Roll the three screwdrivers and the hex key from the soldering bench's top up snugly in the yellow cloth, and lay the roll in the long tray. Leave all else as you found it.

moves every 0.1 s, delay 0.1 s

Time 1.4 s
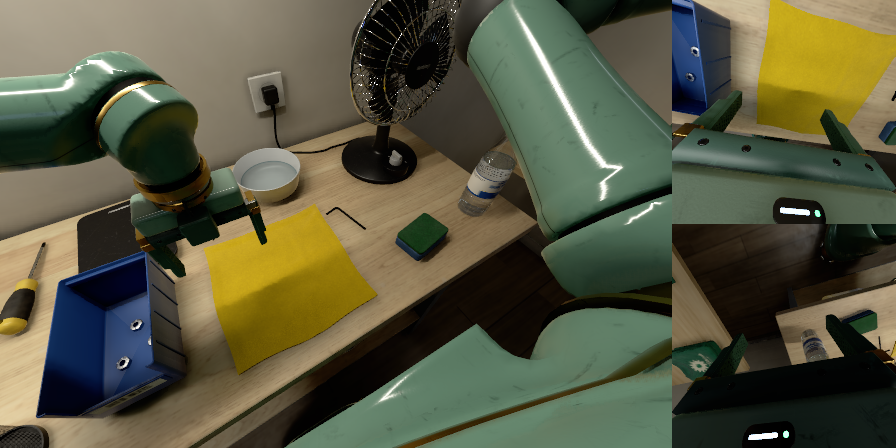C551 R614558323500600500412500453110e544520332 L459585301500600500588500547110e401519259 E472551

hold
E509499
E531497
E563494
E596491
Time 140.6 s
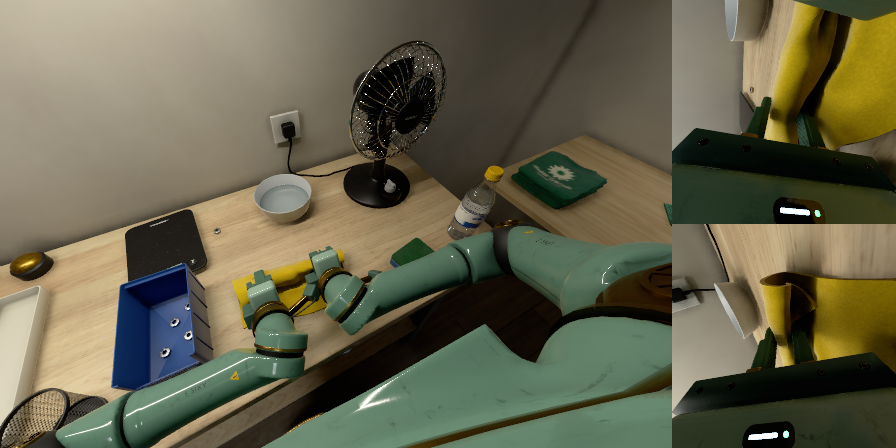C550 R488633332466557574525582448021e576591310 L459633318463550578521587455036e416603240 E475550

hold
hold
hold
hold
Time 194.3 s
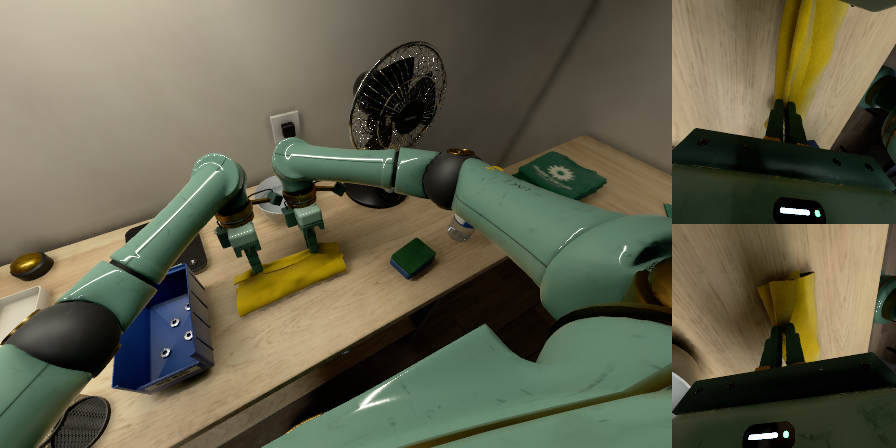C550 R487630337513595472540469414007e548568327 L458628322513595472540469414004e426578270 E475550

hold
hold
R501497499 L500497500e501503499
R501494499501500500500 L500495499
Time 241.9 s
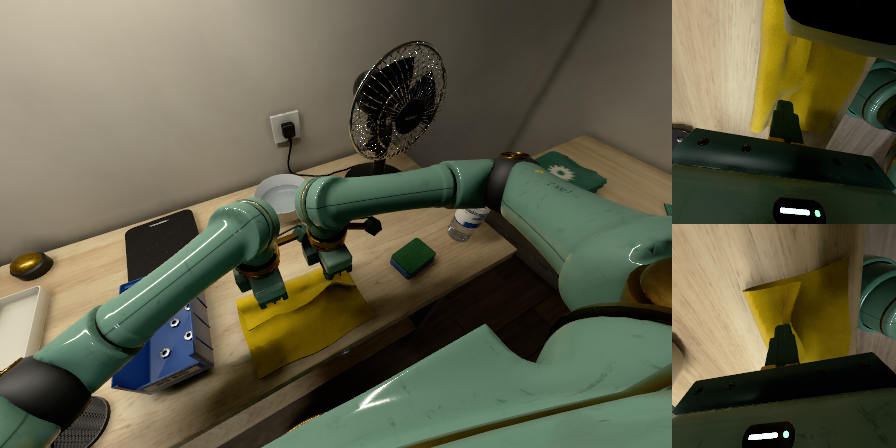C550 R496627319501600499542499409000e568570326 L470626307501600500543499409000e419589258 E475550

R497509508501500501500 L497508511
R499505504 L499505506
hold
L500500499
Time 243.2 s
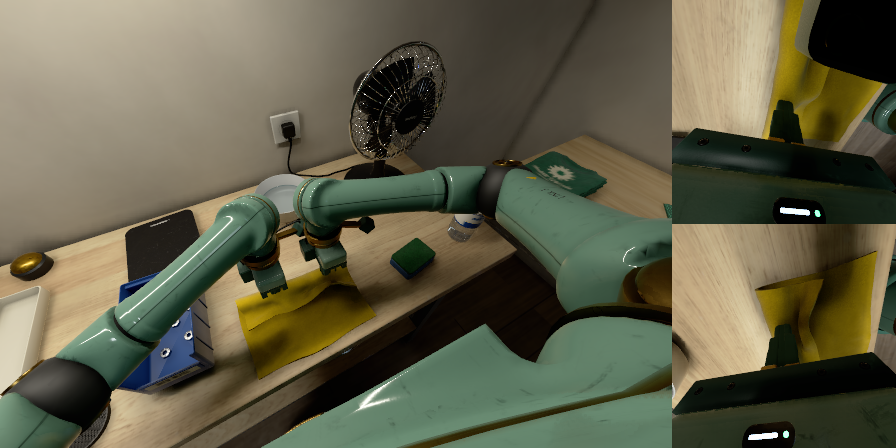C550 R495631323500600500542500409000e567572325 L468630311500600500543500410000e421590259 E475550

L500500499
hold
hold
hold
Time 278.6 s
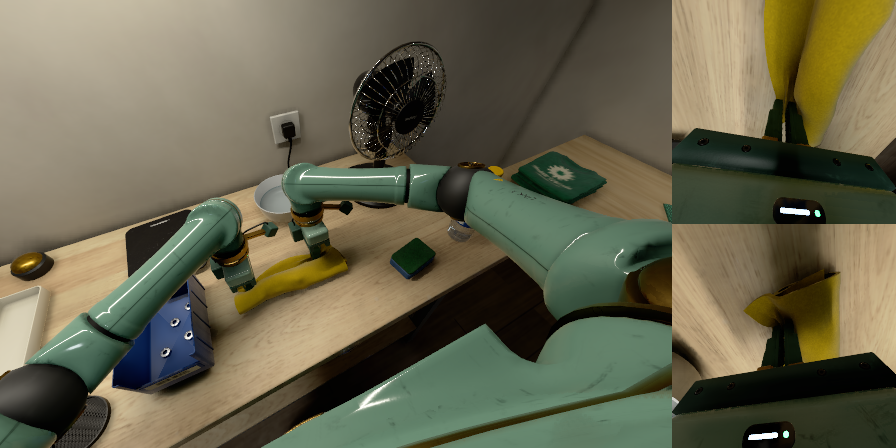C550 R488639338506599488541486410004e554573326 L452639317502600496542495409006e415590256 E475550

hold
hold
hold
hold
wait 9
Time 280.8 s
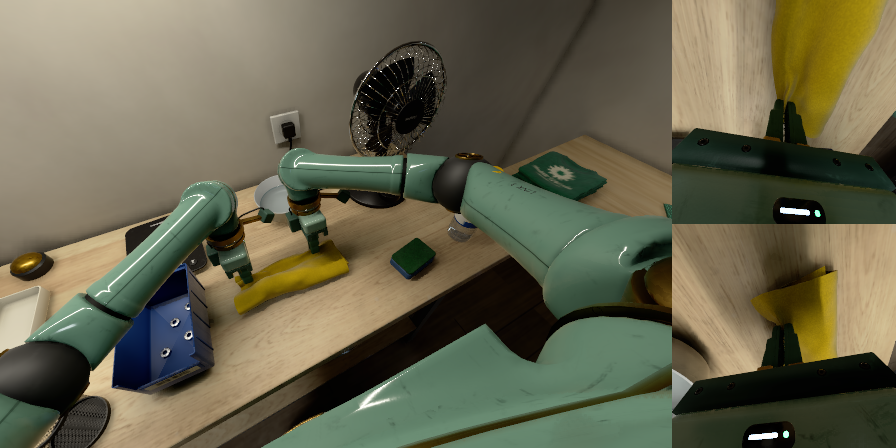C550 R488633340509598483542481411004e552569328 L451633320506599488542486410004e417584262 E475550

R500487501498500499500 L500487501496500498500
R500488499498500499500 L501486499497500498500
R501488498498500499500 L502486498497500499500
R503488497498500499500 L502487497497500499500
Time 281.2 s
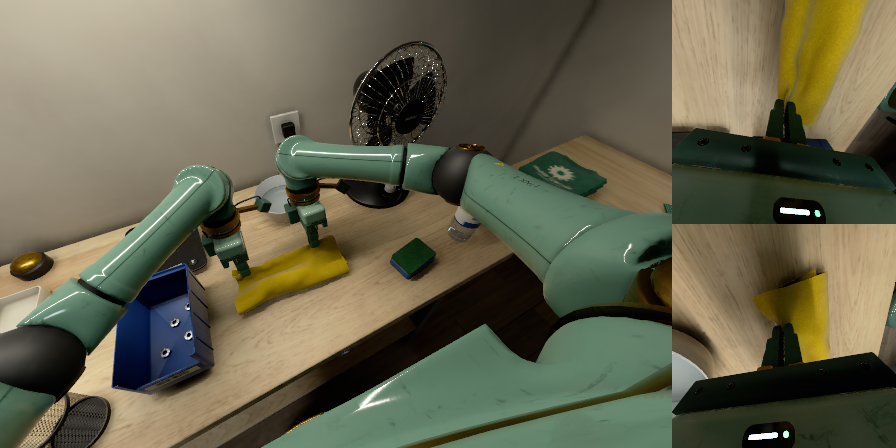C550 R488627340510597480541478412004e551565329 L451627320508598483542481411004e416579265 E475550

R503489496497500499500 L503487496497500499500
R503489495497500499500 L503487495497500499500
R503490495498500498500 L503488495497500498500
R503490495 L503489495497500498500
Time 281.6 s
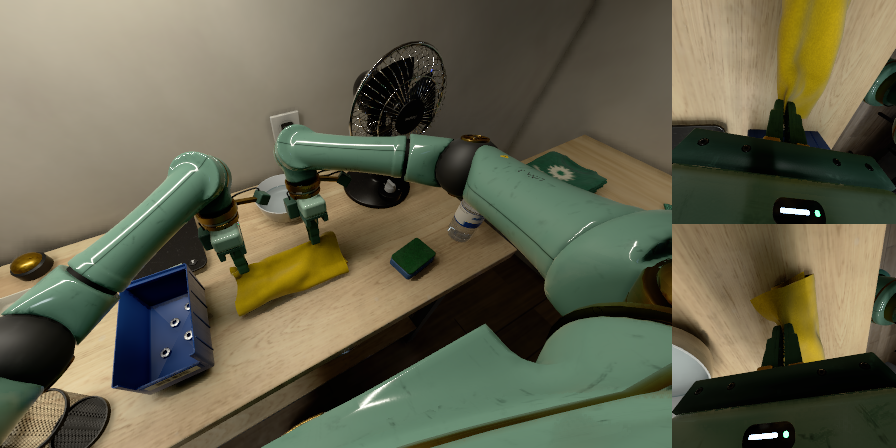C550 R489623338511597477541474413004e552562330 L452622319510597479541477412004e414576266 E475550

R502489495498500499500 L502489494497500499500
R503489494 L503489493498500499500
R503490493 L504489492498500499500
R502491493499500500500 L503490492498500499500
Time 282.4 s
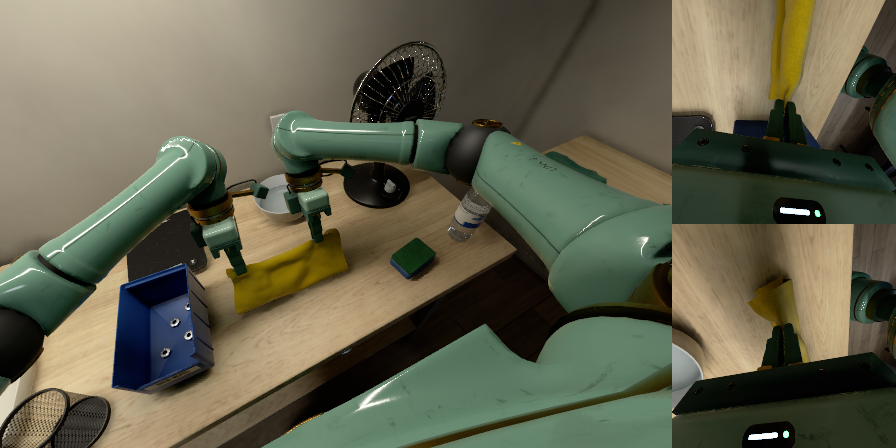C550 R491615333513595473541470414003e555558331 L454614314513596474541471413004e410571267 E475550

hold
hold
hold
hold
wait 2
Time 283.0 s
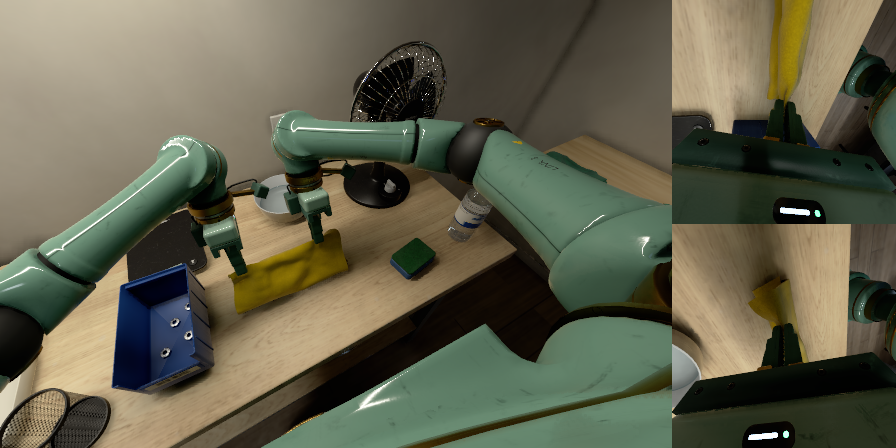C550 R491615333513595473541470414003e555558331 L455614314512595473541470414004e410571267 E475550

L500499499
Le501504499
hold
hold
hold
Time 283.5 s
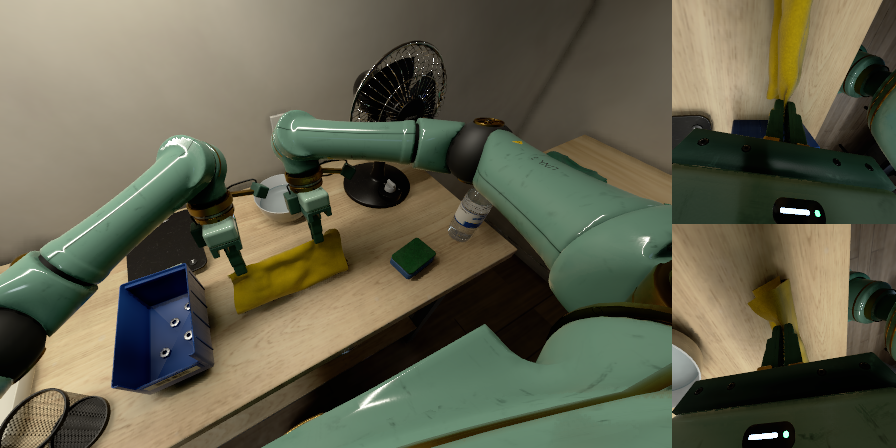C550 R491615333513595473541470414003e555558331 L455614313513595473541470414004e411571267 E475550

hold
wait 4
R500498500
R500497501 L500499500
R500497501 L500498500
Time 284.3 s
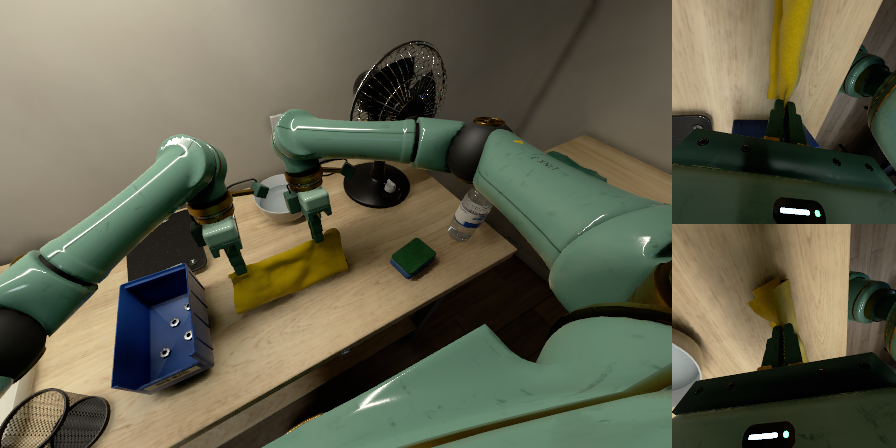C550 R491614333513595473541470414003e555557331 L454614313512595473541470414004e411571267 E475550

R500497501 L500497500
R500497501 L500497500
R500496500
R500496500 L500499500
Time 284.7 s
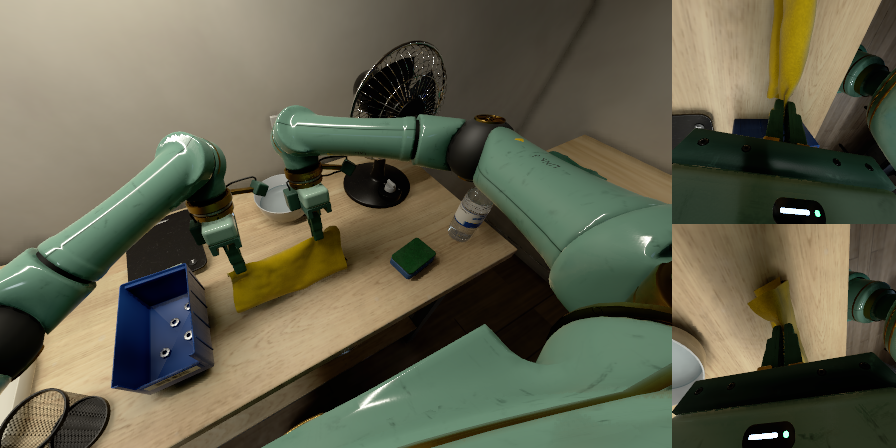C550 R491613334513595473541470414003e554557331 L454613314512595473541470414004e410570267 E475550

R501496500
R501496501 L499498500
R500496501
R500496501500501500500 L500498500
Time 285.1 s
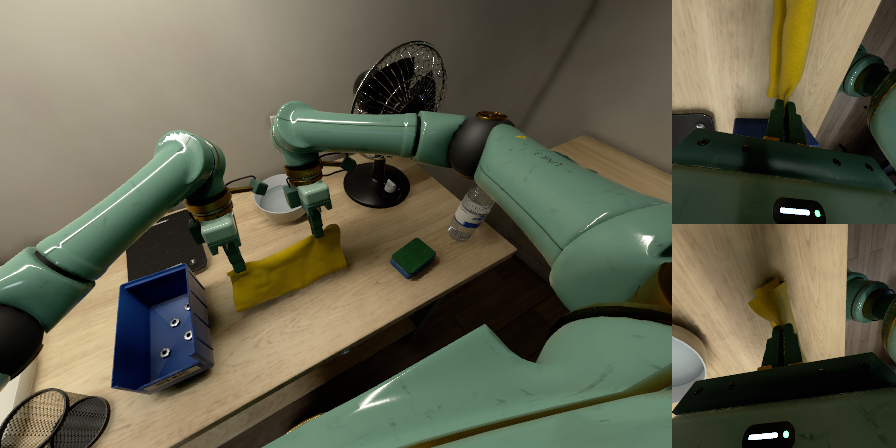C550 R491612334513595473541470414003e554556332 L454612314512595473541470414004e410570267 E475550

R500497501 L500498499500501499500
R500498500
L500499499500500500500
hold
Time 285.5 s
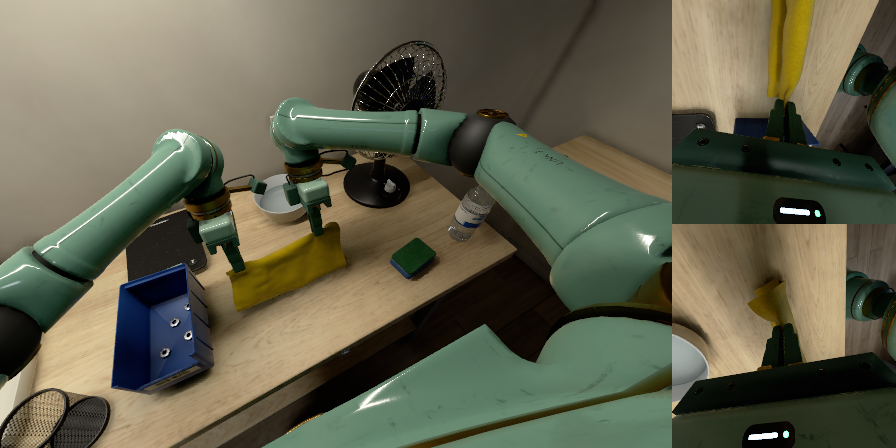C550 R491611335513595473540470413003e555555332 L454612314513595473540470413004e410570267 E475550

hold
L501500500
hold
hold
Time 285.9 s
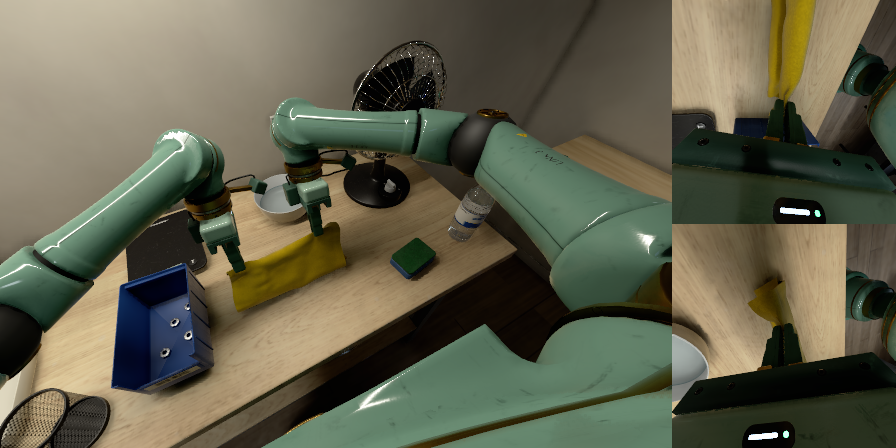C550 R491611335513595473540470413003e555555332 L454612314513595473540470413004e410570267 E475550

hold
hold
hold
R500498500 L500498500
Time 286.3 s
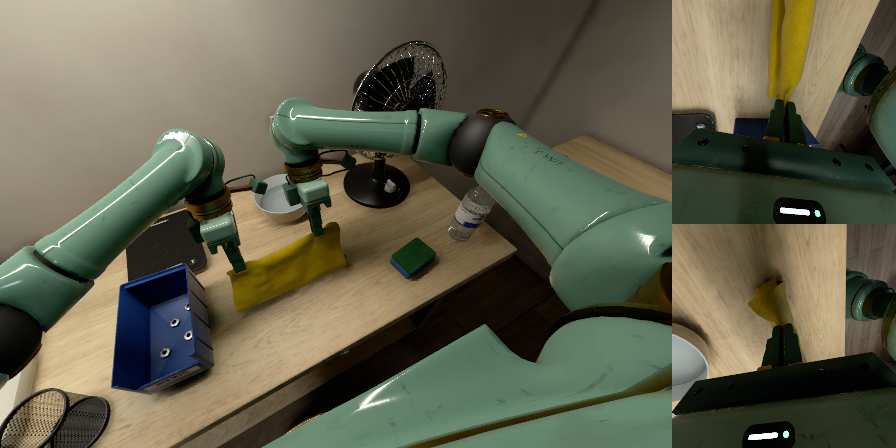C550 R491611335513595473540470413003e555555332 L454612314513595473540470413004e410570267 E475550

R499496501 L500497500
R499496501
R499497500 L499498500
R500497500 L499497501
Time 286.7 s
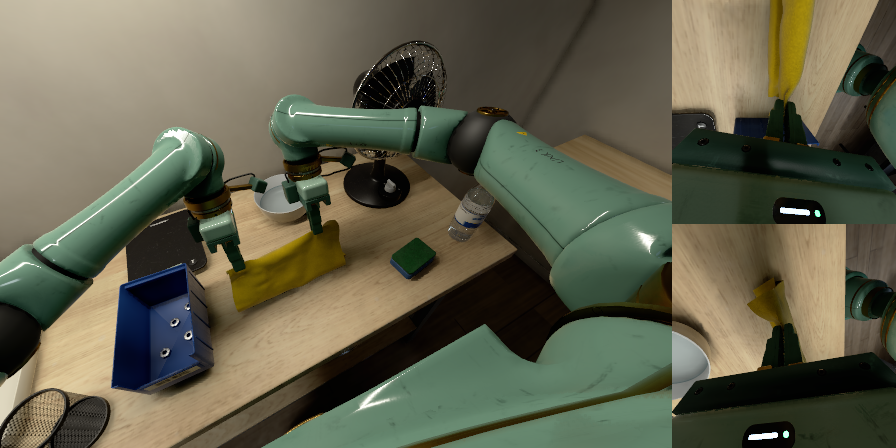C550 R491610335513595473540470413003e554554332 L454611314513595473540470413004e410569268 E475550

R500496501 L500497501
R499496501 L500497500
R499497500 L499498500
hold
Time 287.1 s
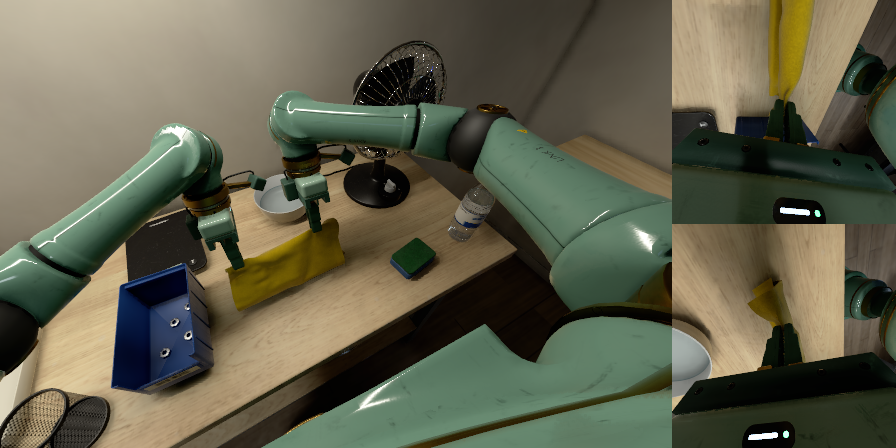C550 R490608335513595473540470413003e554553332 L454610315513595473540470413004e410568268 E475550

R500499499
hold
R500499499500499501500
hold
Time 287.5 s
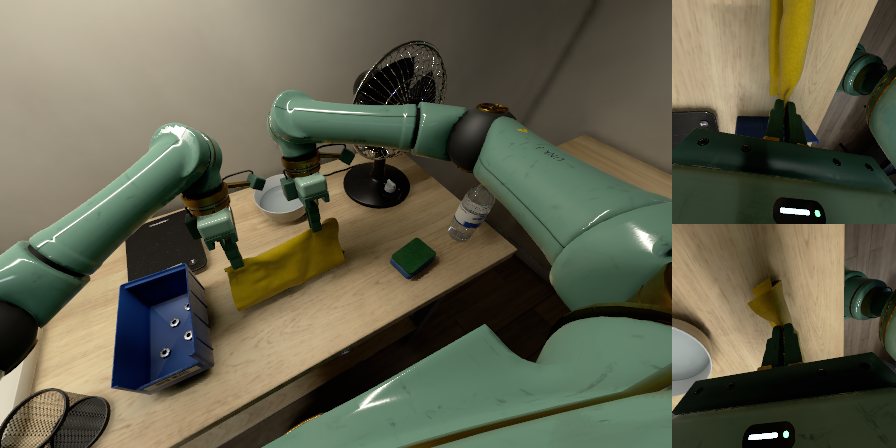C550 R490608335512596473541471413003e554553332 L454610315513595473540470413004e410568268 E475550

R500499500500500500500
hold
hold
hold
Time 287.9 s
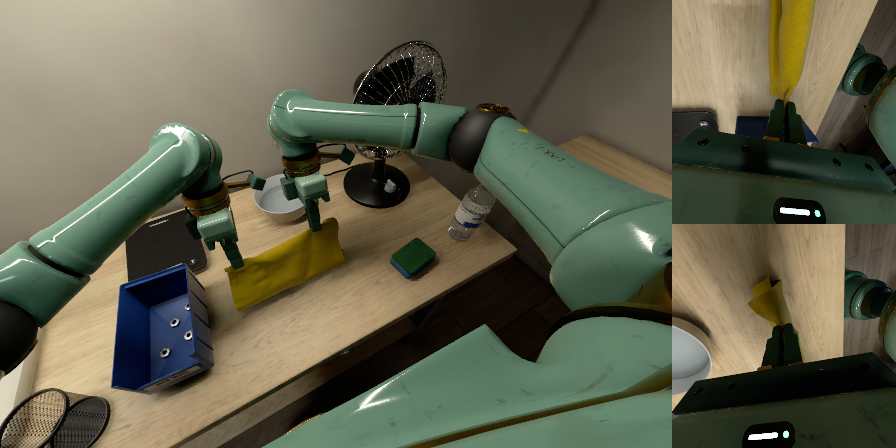C550 R490608335512596473541471413003e554553332 L454610315513595473540470413004e410568268 E475550

hold
hold
hold
hold
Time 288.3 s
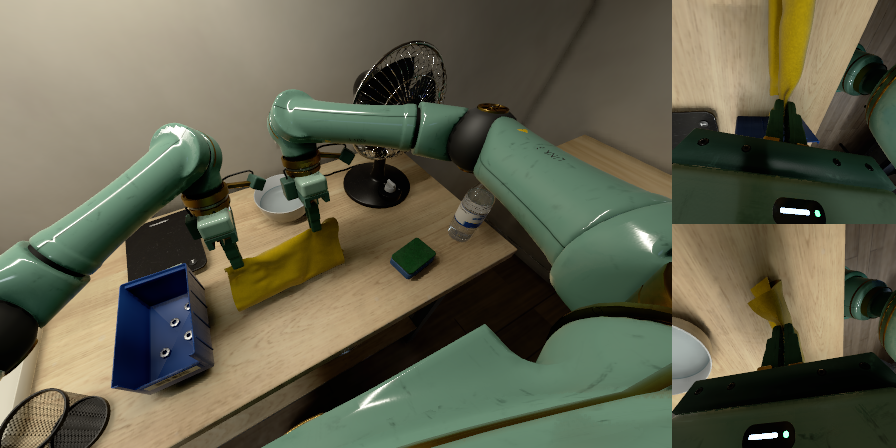C550 R490608335512596473541471413003e554553332 L454610315513595473540470413004e410568268 E475550

hold
hold
hold
hold
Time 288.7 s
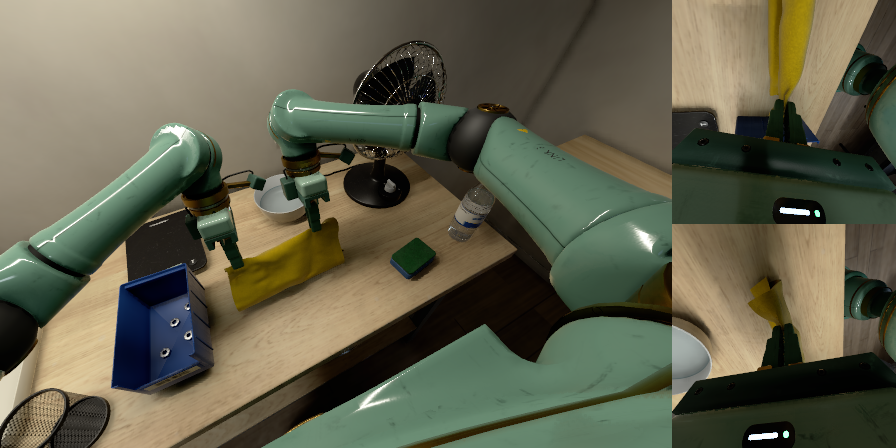C550 R490608335512596473541471413003e554553332 L454610315513595473540470413004e410568268 E475550

hold
hold
hold
hold
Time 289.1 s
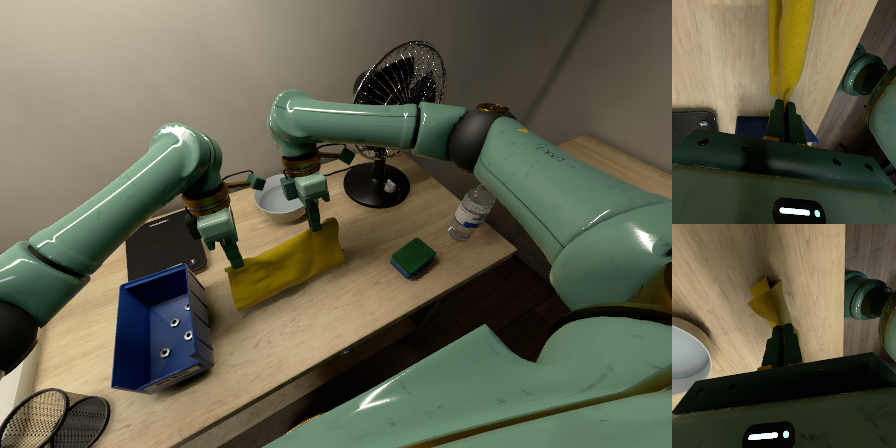C550 R490608335512596473541471413003e554553332 L454610315513595473540470413004e410568268 E475550

hold
hold
hold
hold
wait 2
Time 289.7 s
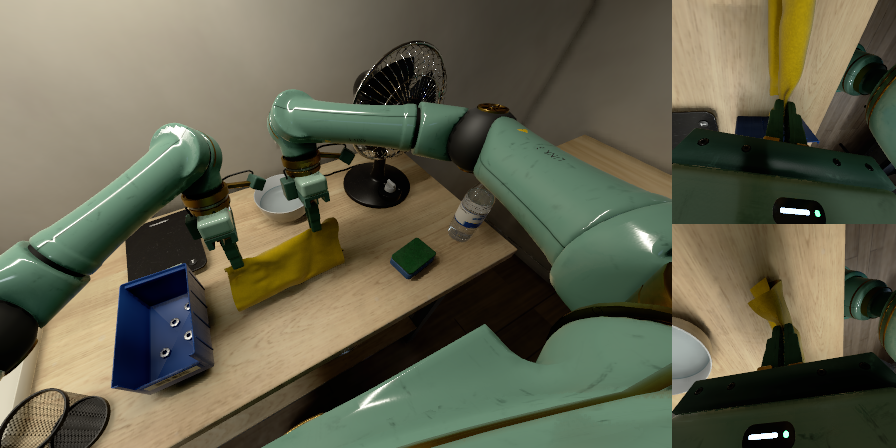C550 R490608335512596473541471413003e554553332 L454610315513595473540470413004e410568268 E475550

hold
hold
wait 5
R500501502501500500500 L499500502501500501500
R499502505 L498502504
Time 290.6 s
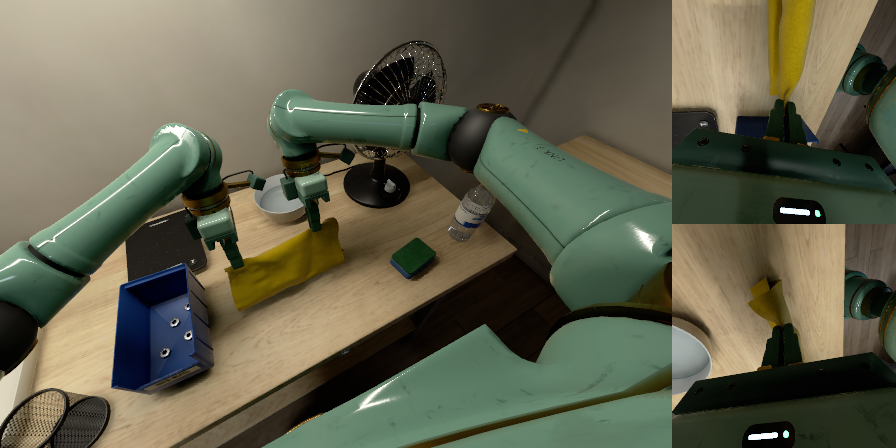C550 R490608336512596474541471413003e554553332 L454610315512596473540471413004e410568268 E475550

R497504509501500501500 L497504506
R496505512502500501500 L496506508501499500500
R496507513503500501500 L495507509502499501500
R495510512503501501500 L495508510502500501500
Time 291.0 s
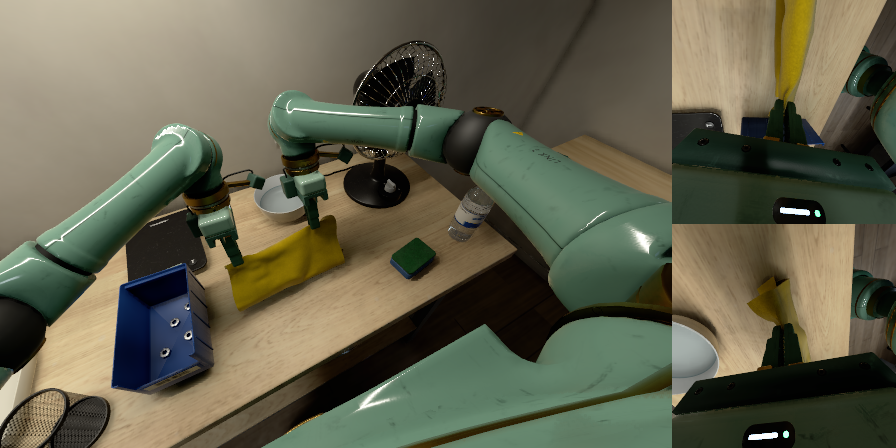C550 R489610340511596476541473413003e552555332 L452613318512596475541472413004e412570268 E475550

R494511511503500501500 L496508510
R494511511504500501500 L496509509502500501500
R494511510504500501500 L496511509
R495512509504500501500 L497512508502500501500
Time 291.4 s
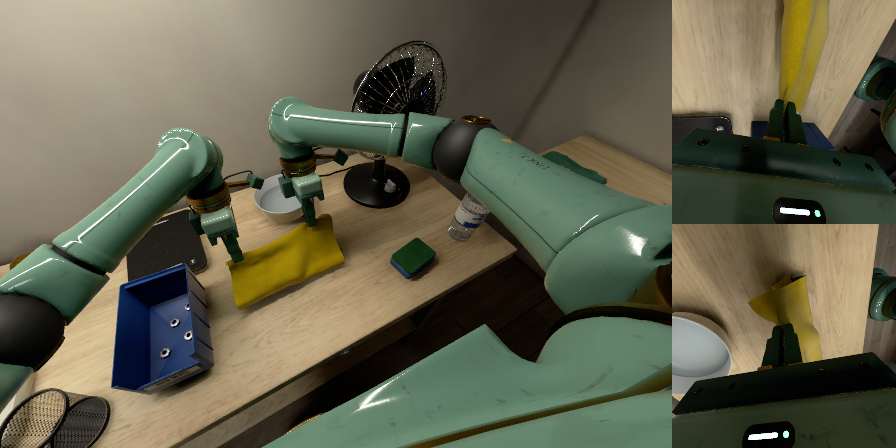C550 R486615345510597480541478412003e548558331 L450617322511597477541475413004e416572269 E475550

R496512509504500502500 L497512507503500502500
R496513508504500502500 L497513507503500502500
R496514506504500502500 L498513505503500501500
R496514505504500502500 L498514503503500501500
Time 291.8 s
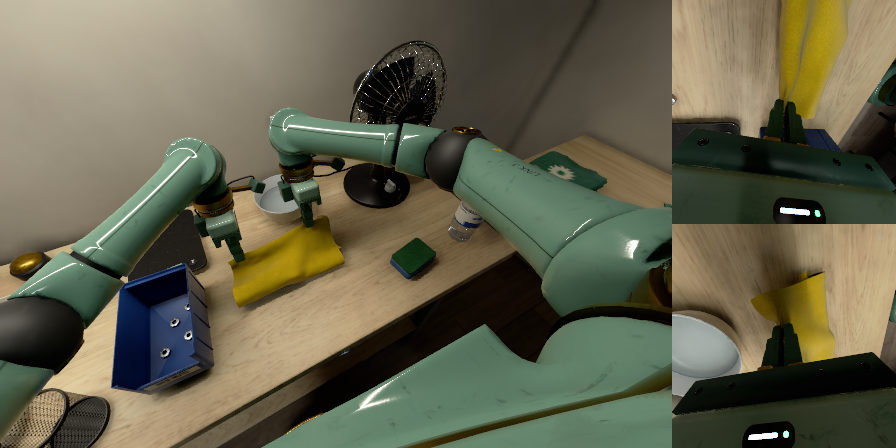C550 R484621349508599485541483411003e547562329 L449623326509598480542478412004e419575269 E475550

R497515504504500502500 L498515501504500502500e504512494
R498515504504500502500 L499515500504500502500
R500516503504500502500 L500514499503500502500
R501516502503500502500 L501514499502500501500
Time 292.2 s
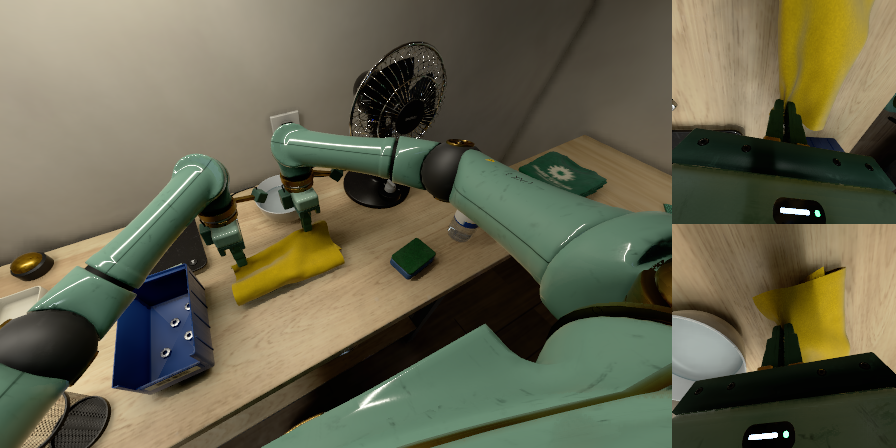C550 R483629351506599490542489410003e547566328 L448630327507599485542483411004e420580267 E475550

R501514501502500501500 L502512499502500501500
R500511499502500501500 L502509498
R500508498 L501506497501500500500
R501505499 L500504497501500500500
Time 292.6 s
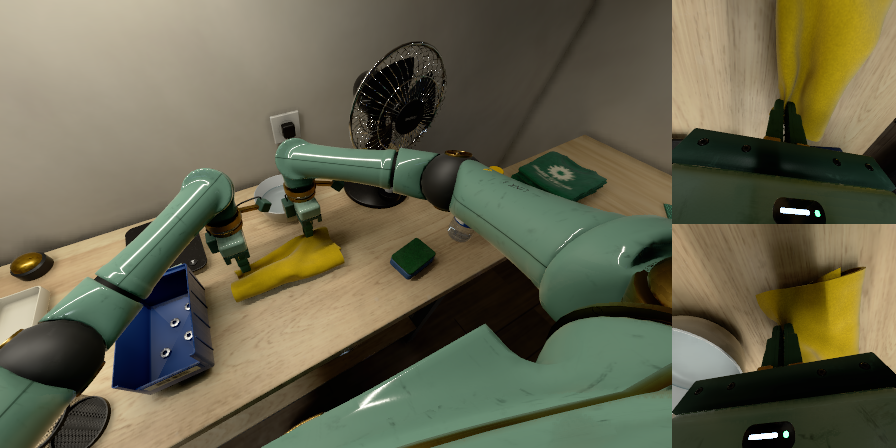C550 R483635351504600493542492410003e547570327 L449635326506599487542486411004e421582265 E475550

R500502500501500500500 L500502498
R500501500
hold
hold
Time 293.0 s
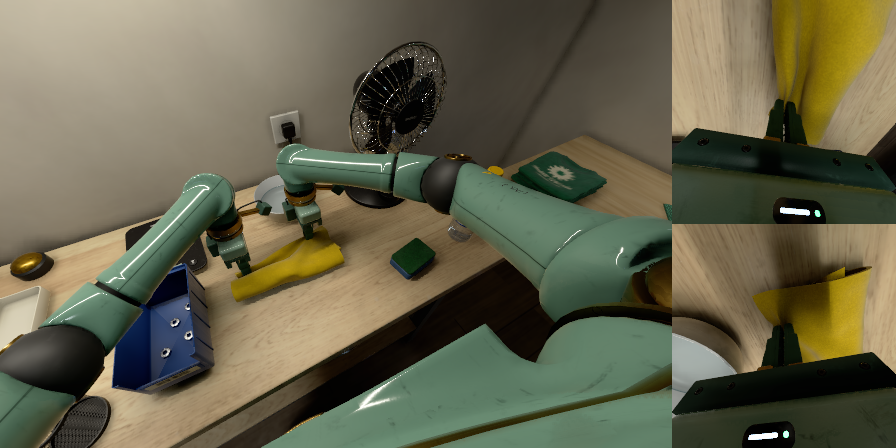C550 R483636351504600494542493410003e547570327 L449636326506599487542486410004e420583264 E475550

R500499501500501501514 L500500501501500500514
R500498503500501501520 L499500503500500500520
R500498505 L498500505
R498498505500500500504 L498500505500501500504
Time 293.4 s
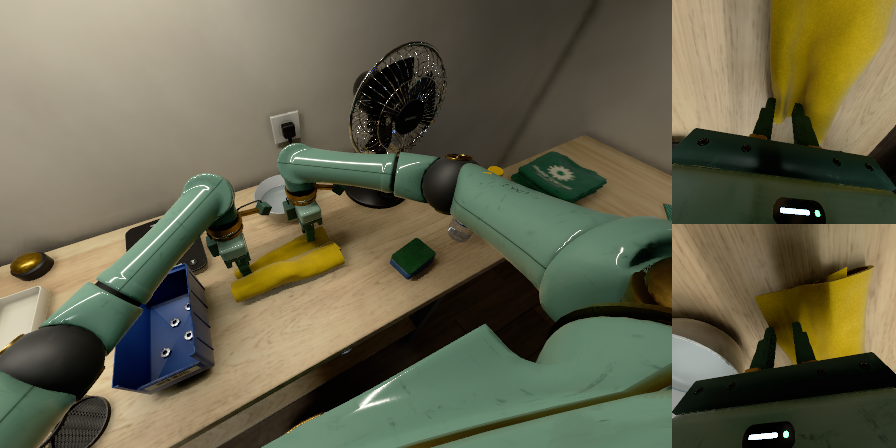C550 R483635352503600494541493409023e547570327 L448636327506599487542486410024e421582265 E475550

R498497504 L498498504
R498494502 L498494502
R498489501 L499489501
R499484500500500500508 L500484500501499501508
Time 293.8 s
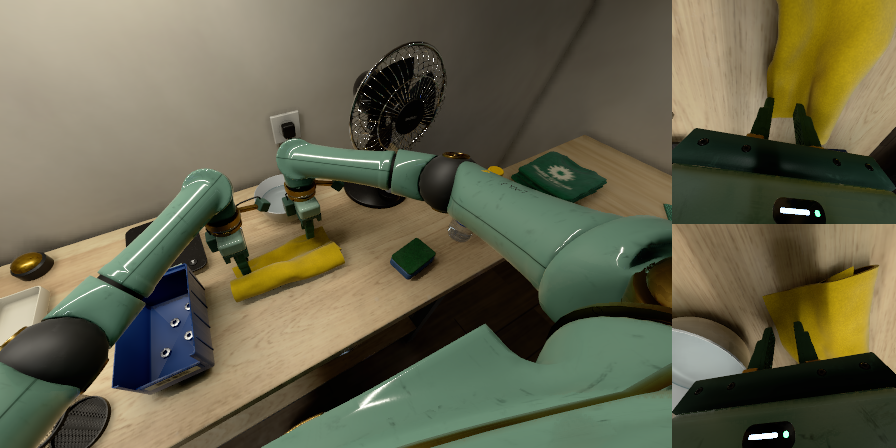C550 R482634354503600494541493409027e546568327 L447634328506599487542486410028e421581266 E475550

R501480497 L505480499
R503480492499500500514 L510479495500500500514
R510482479496500498500 L518480489
R515486467494500497514 L525483483499500500514
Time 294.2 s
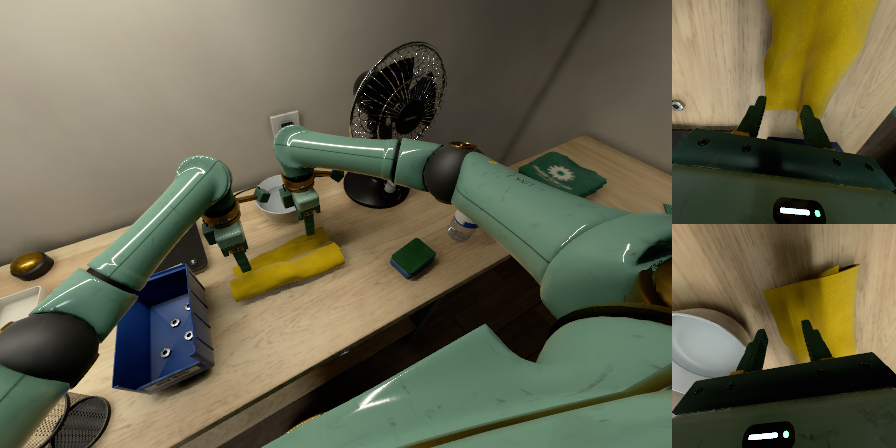C550 R483625351503600493541492409049e550564329 L450626327505599489542487410050e419578267 E475550

R516491464495500497500 L529490480498500500500
R514496465496500498510 L528496481498500499510
R511500471496500499500 L524500485497500498500
R508502479497500499500 L518501489
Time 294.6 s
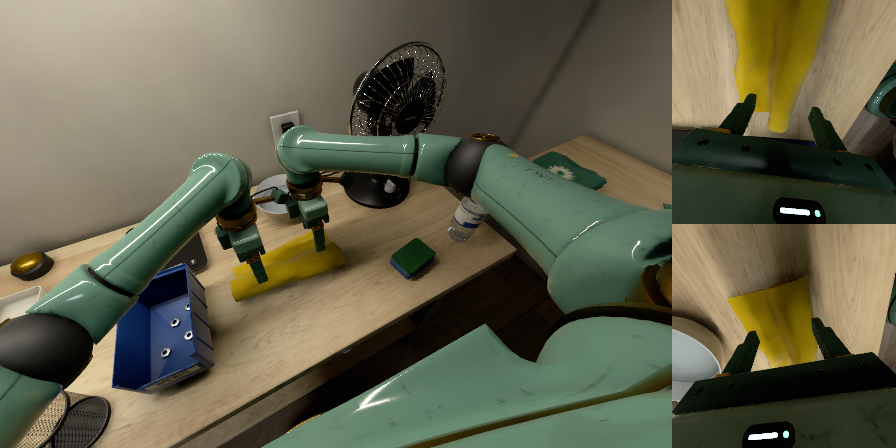C550 R489622337506599487541486410073e558563330 L462622319506599487542486411074e419578267 E475550

R505501489498500499500 L510501494e505504500
R502500496 L503500497
hold
hold
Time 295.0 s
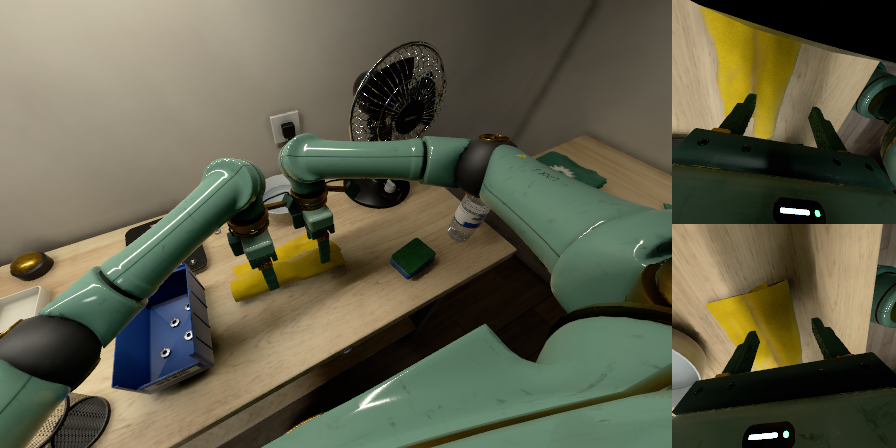C550 R491623333507599485541483410073e559563330 L466622317507599485542484411074e420579267 E475550

E502501
E516503
E543507
E577512
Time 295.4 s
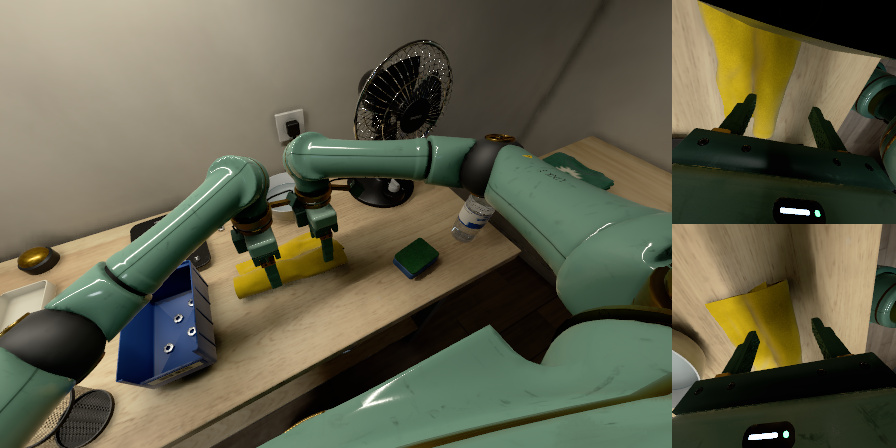C551 R498622333506599484535483408073e565563326 L472622319506599485536484408074e423579272 E479551

E608517
E630521
E641523
E639522
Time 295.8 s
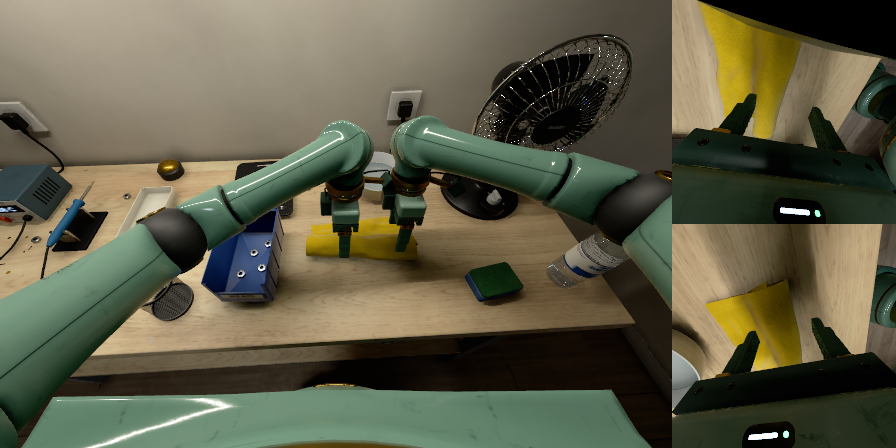C556 R550621322497599483484483403073e604561282 L520620323497599484486484402074e454578306 E508555

E624520
E598515
E563510
hold
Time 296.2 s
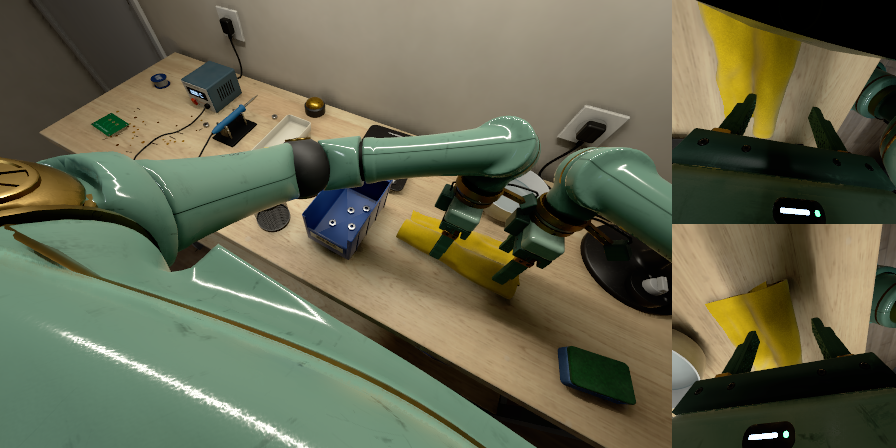C560 R586619291490599486442483420073e616560230 L560619305490599487443484419074e494576320 E535560

hold
hold
hold
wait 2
R500502500 L501502502
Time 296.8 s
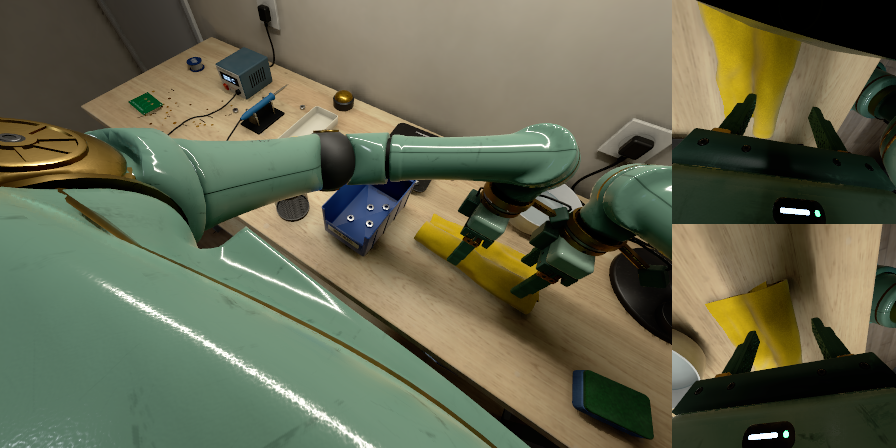C560 R588619287489599487439483423073e616560225 L563619302490599487440484422074e498576320 E538560

R500505501501499499505 L503505504501501500497
R499508502502499498500 L503509505501501499507
R499511501503500497497 L503512505502500498497
R499514500504500497500 L502514504503500498500
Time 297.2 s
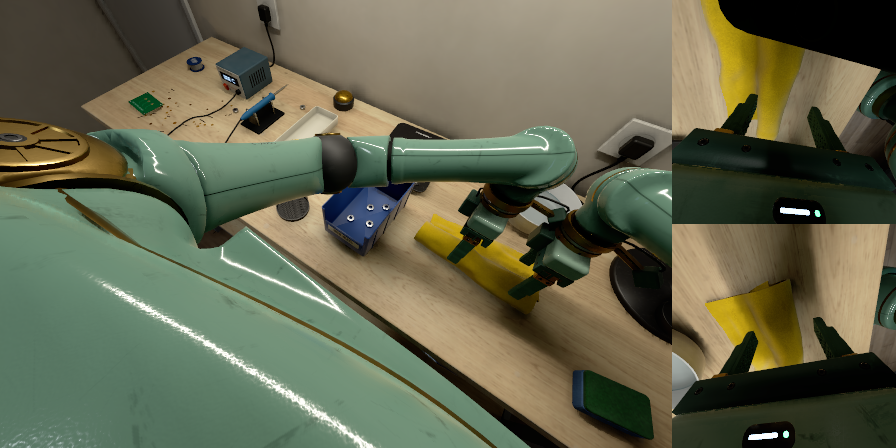C560 R588622288491599489439486422078e615562225 L564622304490599488439485422070e498578318 E538560

R499515499504499497500 L502515501503500498496
R499516499504499497500 L501516499502500497500
R500515499504500497500e497513493 L499517499502500498500
R500512499 L498515499502500499500
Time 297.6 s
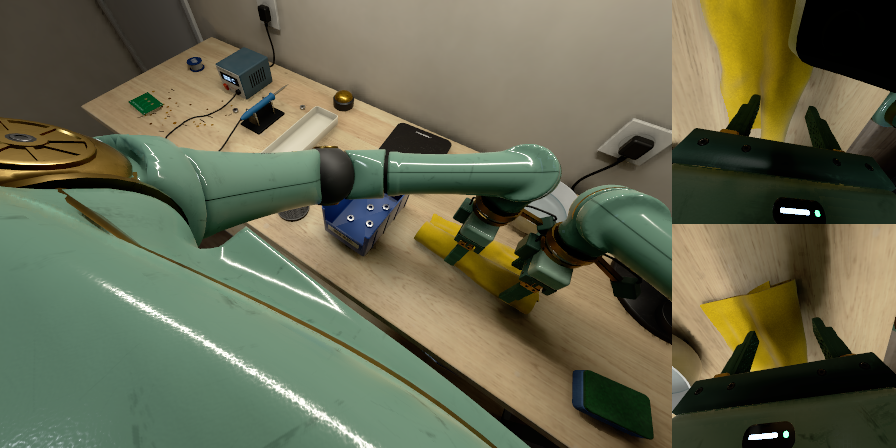C560 R588629288496600494439493421075e614567222 L565629305494599492438490422064e496582316 E538560

R499510499501500499500 L499512499501500499496
R499508500501500499500 L500509499
R499506500501500499500 L500506500
hold
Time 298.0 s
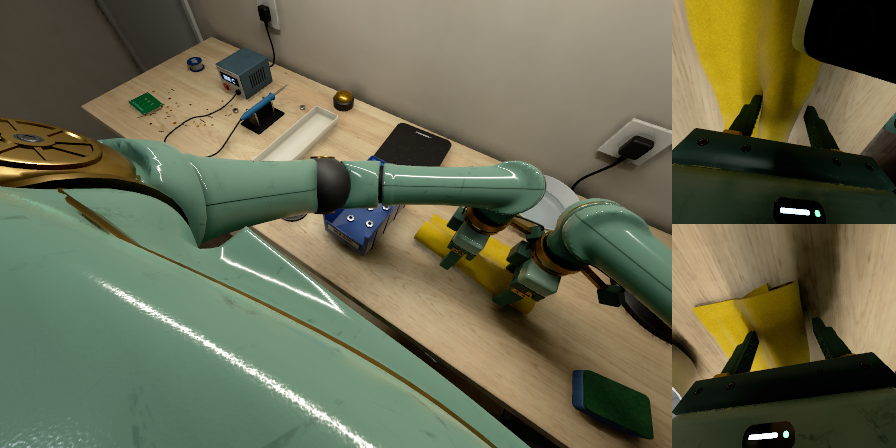C560 R588634287498600496439496421075e613570222 L564634305494600493438491422060e496584314 E538560

hold
hold
R500500500500501501497 L499500500500500500497
R499500499
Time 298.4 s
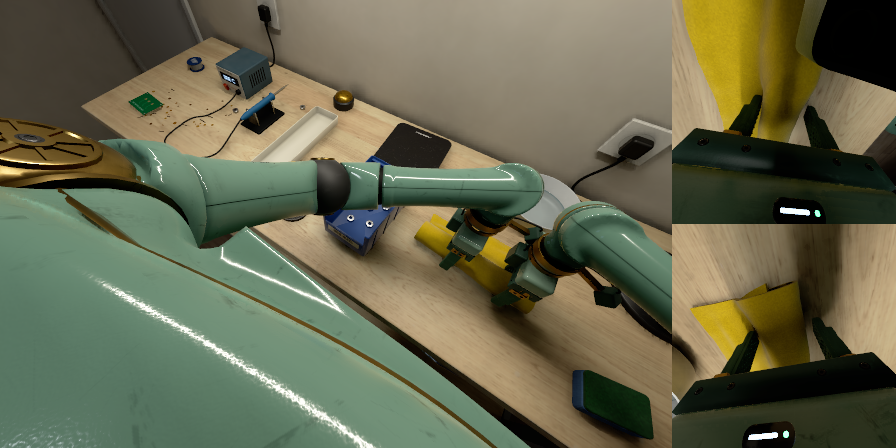C560 R588634287498600497439496421075e613570222 L565635305494600493438491422059e495585314 E538560

R499500499499500501497 L500499500500500500497
R499500499
R498500499500500500497 L500499500500500500497
hold
